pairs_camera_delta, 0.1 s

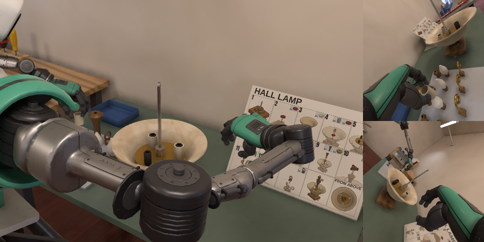R 131 61 970, -11 44 89, -62 -73 29, 28, tips 15 25 124, 24 68 125, 6 69 125, -10 40 66, -21 39 60. L -356 -26 1369, 24 85 48, -97 24 6, 24, tips 15 -25 124, 24 -63 125, 7 -65 126, -9 -41 58, -21 -41 53. Base. Camera 1504, 1 -88 -47

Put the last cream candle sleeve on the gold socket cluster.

R: position x=+0 y=+0 z=+0 grip=+1 thumb thumb_x=+0 thumb_y=+0 thumb_z=+0 index index_x=+0 index_y=+0 index_z=+0 middle middle_x=+0 middle_y=+0 middle_z=+0 ring ring_x=+0 ring_y=+0 ring_z=+0 little little_x=+0 little_y=+0 little_z=+0 | L: position x=+43 y=-1 z=-40 rotation rx=-0.2 ry=+0.0 rz=-0.2 grip=-15 thumb thumb_x=+1 thumb_y=-10 thumb_z=-3 index index_x=-1 index_y=+4 index_z=-1 middle middle_x=+0 middle_y=+5 middle_z=-2 ring ring_x=-1 ring_y=-1 ring_z=-1 little little_x=+0 little_y=-1 little_z=-1 | base forward=+0 left=+0 turn_left=+0.0
